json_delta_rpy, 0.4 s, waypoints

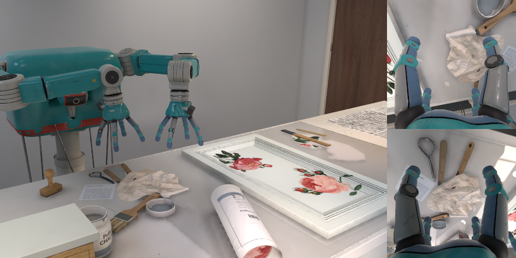R 454 35 131, 6 9 -99, 57 82 10, 126, tips 0 -73 123, 72 0 123, 0 72 123, -72 0 123. L 598 170 148, 10 -9 -99, 56 -82 13, 126, tips 0 73 123, 73 0 123, 0 -73 123, -73 0 123. Camera 1605 -476 566, -78 54 -30, 57 82 1

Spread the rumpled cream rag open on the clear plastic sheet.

{"right": {"position": {"x": -1.1, "y": 78.2, "z": -20.4}, "rotation": {"roll": 2.0, "pitch": -0.7, "yaw": -10.0}}, "left": {"position": {"x": 42.9, "y": -14.9, "z": -35.6}, "rotation": {"roll": -2.0, "pitch": -1.2, "yaw": 10.0}}}
